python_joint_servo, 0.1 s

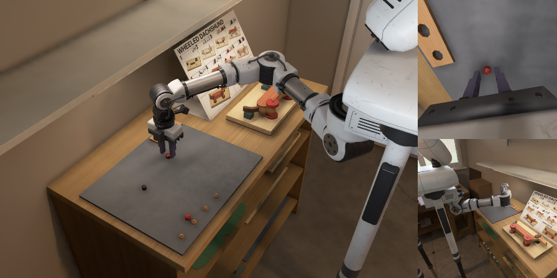R joints 34 96 -95 92 -84 85 -32, 779 109 36, 0 0 -100, -100 1 0, 32. Torso joints 621. Base. Camera 88 900 956, 42 -64 -64, -84 -54 -1
arm.servo_j([0.602, 1.678, -1.656, 1.609, -1.466, 1.483, -0.561])
arm.gripper.move(0.032)
torso.move(0.621)
base.move(0.000, 0.000, 0.000)

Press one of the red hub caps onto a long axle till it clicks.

arm.servo_j([0.600, 1.667, -1.668, 1.606, -1.479, 1.471, -0.562])
